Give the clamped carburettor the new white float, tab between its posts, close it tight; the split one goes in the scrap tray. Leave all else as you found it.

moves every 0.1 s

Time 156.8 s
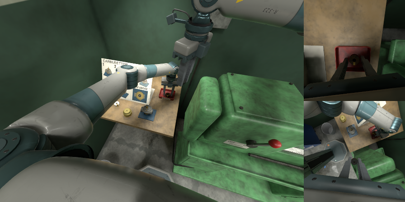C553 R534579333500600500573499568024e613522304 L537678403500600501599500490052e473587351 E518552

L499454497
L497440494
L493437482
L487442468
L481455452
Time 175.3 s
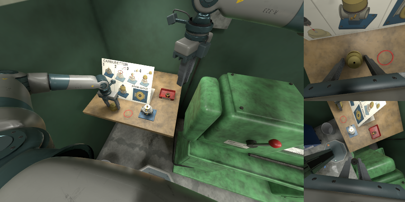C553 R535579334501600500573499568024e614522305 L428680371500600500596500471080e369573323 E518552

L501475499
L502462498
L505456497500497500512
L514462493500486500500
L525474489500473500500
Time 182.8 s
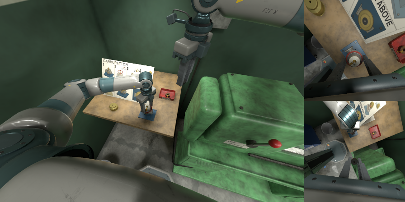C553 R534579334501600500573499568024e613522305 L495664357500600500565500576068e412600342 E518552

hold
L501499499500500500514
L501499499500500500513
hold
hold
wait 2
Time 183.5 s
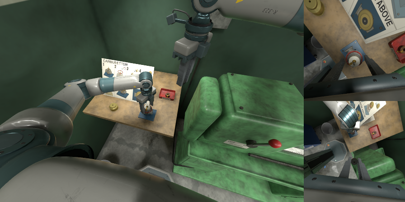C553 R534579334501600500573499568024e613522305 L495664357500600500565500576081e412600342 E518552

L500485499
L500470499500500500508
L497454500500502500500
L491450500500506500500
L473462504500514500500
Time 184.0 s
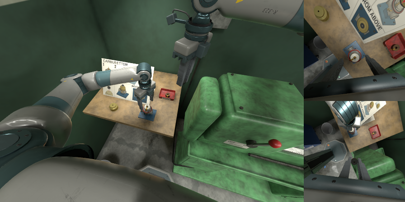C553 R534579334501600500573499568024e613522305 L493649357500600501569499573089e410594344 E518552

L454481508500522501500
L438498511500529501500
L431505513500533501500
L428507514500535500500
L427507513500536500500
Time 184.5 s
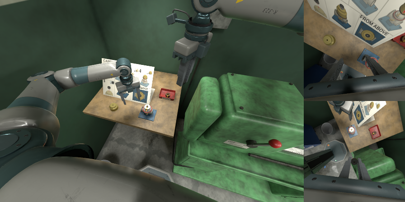C553 R534579334501600500573499568024e614522305 L466649363500600501594499535089e389585336 E518552

L427507513500536501500
L428508512500535501500
L430511513500535501500
L433515513500533500500
L446525510500526500500
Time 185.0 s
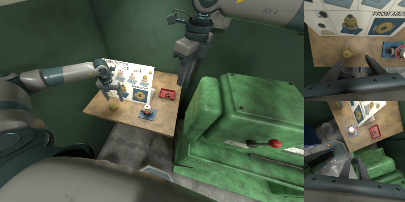C552 R535579334501600500573499568024e614522305 L435654369501600500599499484089e368575321 E518552

L462533508501518501500
L481537504501510501500
L492534502501505501500
L499522500
hold
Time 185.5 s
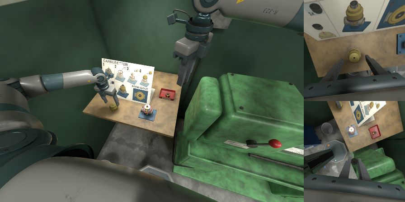C553 R535579334501600500573499568024e614522304 L428667371500600500596500471089e366578317 E518552

hold
L500499498
hold
L501500499500500500494
L501506499
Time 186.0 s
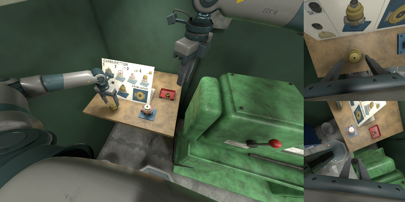C552 R535579334501600500573499568024e614522305 L428668371500600501596500471083e366578317 E518552

L501514499
L500520498
L500523498
L500523499
L501520499
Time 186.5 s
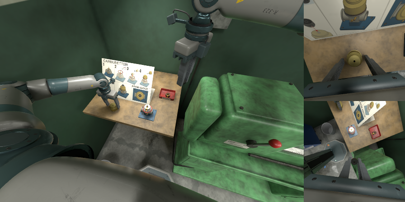C552 R535579334501600500573499568024e614522305 L428678371500600500596500471083e368581317 E518552

L501513499
hold
hold
hold
L500498498500500500475
hold
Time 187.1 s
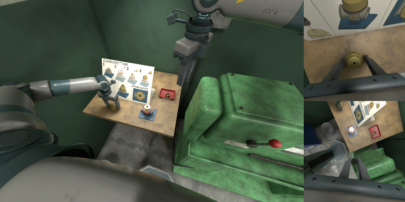C552 R535579334501600500573499568024e614522305 L428680371500600500596500471081e368583317 E518552

hold
hold
L501497499
L501486499500500500493
L501472499500500500504e496487501
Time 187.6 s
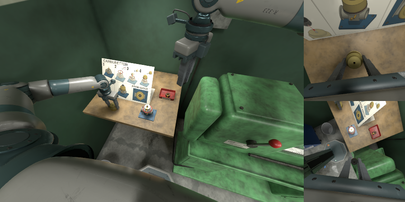C553 R535579334501600500573499568024e614522304 L428678371500600500596500471063e368583317 E518552

L500454499e493479500
L501441498
L502432497
L507431496
L521439494
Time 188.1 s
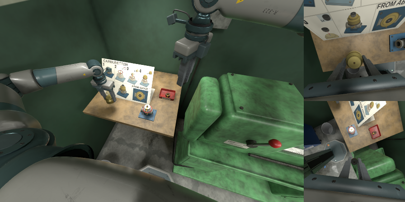C552 R535579334501600500573499568024e614522305 L429652370500600501596500471063e364573316 E518552

L537450492
L553468489
L563483487
L568494486
L569498485
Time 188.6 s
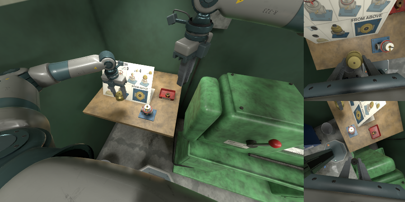C553 R535579334501600500573499568024e614522304 L453642366500600500596500471063e375575328 E518552

L569499484e550517537
L569498484
L569498485
L568498485
L563501486
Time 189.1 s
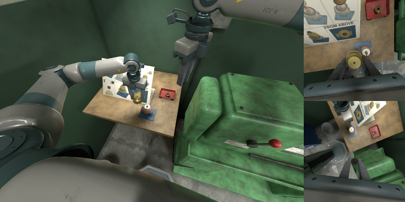C553 R535579334501600500573499568024e614522305 L483642360500600500596500471063e398582343 E518552

L555506487
L537517491
L520527494
L507530496
L502527498501500499500
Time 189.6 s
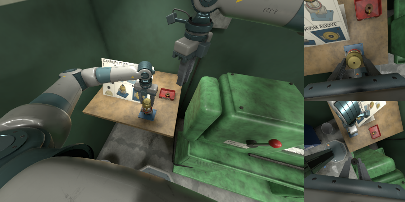C553 R534579334501600500573499568024e613522305 L495651357500600500596500471063e411589347 E518552

L500521498
L500517498
L500510499
hold
hold
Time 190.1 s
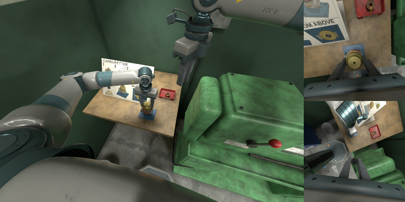C553 R534579334501600500573499568024e613522305 L495657357500600501596500471063e411592345 E518552

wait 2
L500499498
L500500498
L500502498
L501504498
L501505499
L501506499
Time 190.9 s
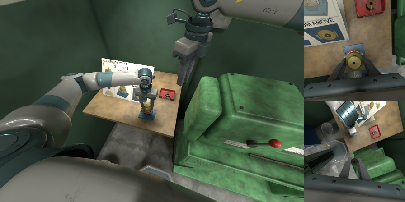C553 R534579334501600500573499568024e613522305 L495658357500600501596500471063e411593345 E518552

L500506499
L500506499
L500506499
L500505499
L500503499
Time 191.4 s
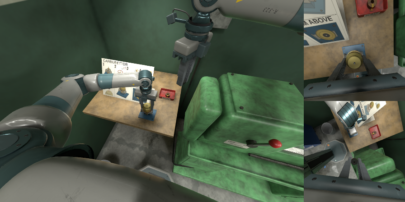C553 R534579334501600500573499568024e613522305 L495661357500600501596500471063e411594344 E518552

hold
hold
Re500496499
Re499487496
Re499480493
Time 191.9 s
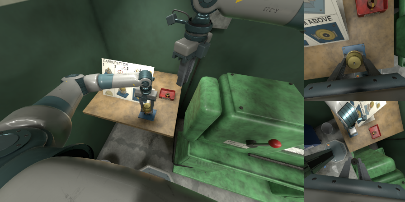C553 R534579334501600500573499568024e613520304 L495662357500600500596500471063e411595344 E518552

Re499479492
hold
hold
hold
L500499499
hold
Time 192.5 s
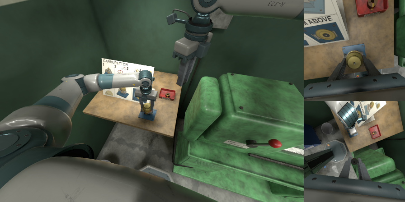C553 R534579334501600500573499568024e613514302 L495662357500600501596500471063e411594344 E518552

hold
hold
L501499499500500500517
hold
hold
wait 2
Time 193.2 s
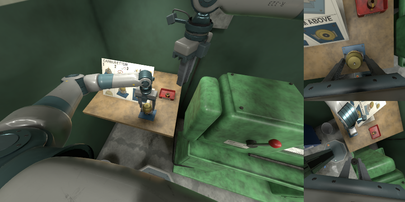C553 R534579334501600500573499568024e613514302 L495662357500600500596500471080e411595344 E518552

L500492498
L500482498
R497505500 L500468499
R491514504 L500457498
R483527509 L494452501
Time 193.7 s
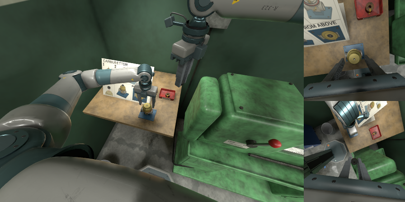C552 R532582335501600500573499569024e612516303 L495651357501600501596500471080e410590346 E518552

R475540514 L484453506
R469548518 L469462513
R465552519e467532525 L454472519
R464552519e465531523 L443482523
R464553519e465533521 L439486525
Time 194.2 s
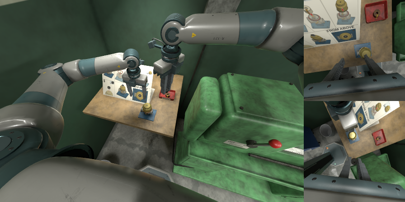C553 R519604343501600499573500568024e599527313 L478637364501600501596500471080e398580343 E518552

R465553520e462535520 L438487526
R466552520 L438487526500500501500
R466552520 L439487526
R466553520 L440488526
R468552518 L447489522
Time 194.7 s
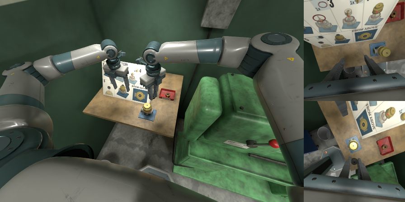C553 R504627352501600499573500569024e583543320 L451633376500600500596500471080e380572333 E518552

R473549516 L457491517
R480543511 L473493510
R487537507 L487496505
R494531503501499501500
R498527501
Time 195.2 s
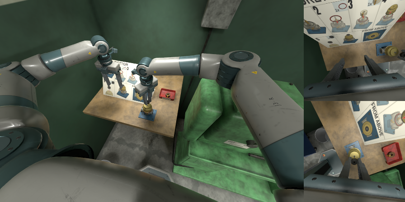C553 R496645356501600500572500569024e572556322 L442631380500600500596500471080e375570328 E518552

R500519500
R500510499
hold
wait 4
R501498498
R501498497 L502499498
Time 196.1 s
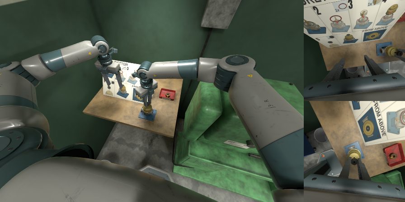C553 R496649357500600500572500569024e571559322 L442631380500600500596500471080e375570328 E518552

hold
hold
hold
hold
R500501500
R498504502
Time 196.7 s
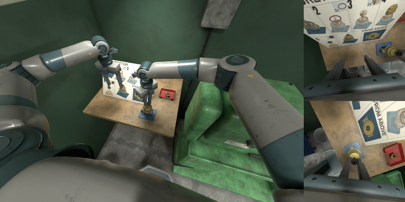C553 R496649356500600500572500569024e572559322 L442631380500600500596500471080e375570329 E518552

R498506502
R498505501
R499505500
R500505499
hold
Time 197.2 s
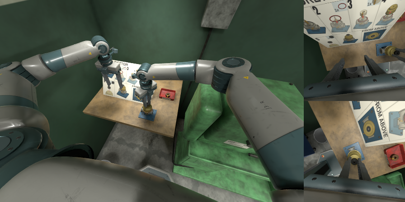C553 R495652357500600500572500569024e570561322 L442631380500600500596500471080e375570329 E518552

hold
R502501499501523500500
R502501499501546500500
R502501499500562500500
R502501499500566500500
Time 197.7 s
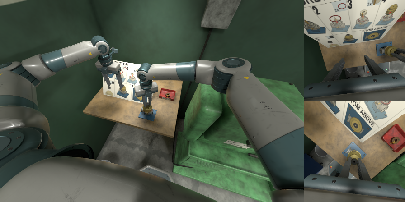C553 R495652358500600500597500524024e570562322 L442631380500600500596500471080e375570329 E518552

R502501499500568500500e497502500
R502502499500568500500
R502501498500568500500
R502501498501568500500
R502501498501568501500
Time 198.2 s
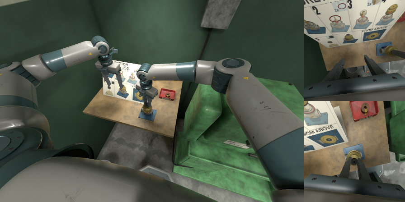C552 R496652358501600500572500430024e570562322 L442631380500600500596500471080e375570329 E518552

R502502498501568501500
R502502498500568501500e500501500
R501502498500568501500
R501502498500568500500
R501502498500569500500
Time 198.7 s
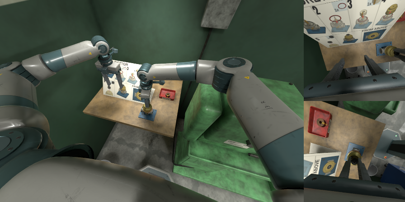C552 R496652357500600500478500402024e571561323 L442631380500600500596500471080e375570329 E518552

R501502499501569500500
R501502499501568500500
R501502499501568500500
R501501499501568500500
R500501499501568500500
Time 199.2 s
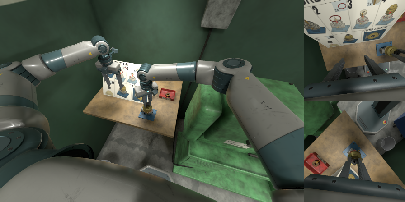C552 R496652357500600500405500468024e571562323 L442631380500600500596500471080e375570329 E518552

R500501500501568500500
R500501500501568500500
R501501500501568500500
R501502500501569500500
R501502500501569500500
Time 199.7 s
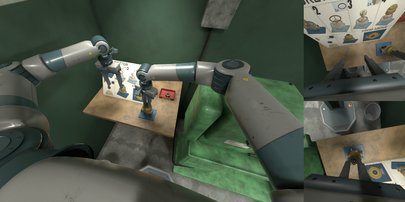C552 R495652357500600500417500555024e570563322 L442631380500600500596500471080e375570329 E518552

R501502500501568501500
R501501500501564501500
R501501500500545501500
R501501500500524500500
hold
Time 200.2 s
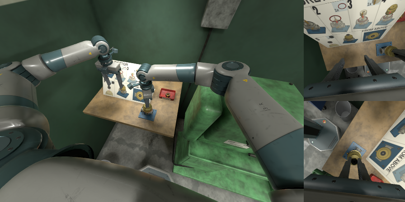C552 R495652357500600501482500598024e571565322 L442631380500600500596500471080e375570329 E518552

hold
hold
R502500499500498500515
R503500499500492500511
R503499499500473500500
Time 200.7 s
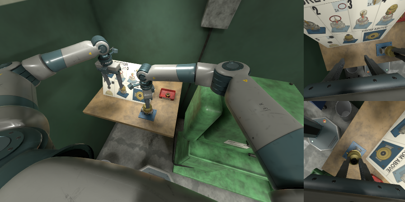C553 R496652357500600500477500597035e571565322 L442631380500600500596500471080e375570329 E518552

R502498498500454500500
R501498498500441500500e496496501
R500498498500436500500
R500499498500434500500
R500499499500434500500
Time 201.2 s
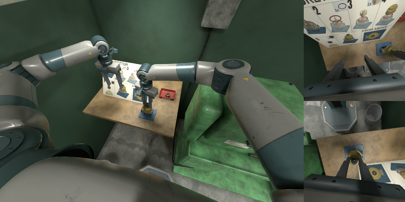C553 R496652357500600500414500552035e571563322 L442631380500600500596500471080e375570329 E518552

R501499499500434500500
R501499499500434500500
R501499498500434500500
R501499498500434500500
R501498498500435500500
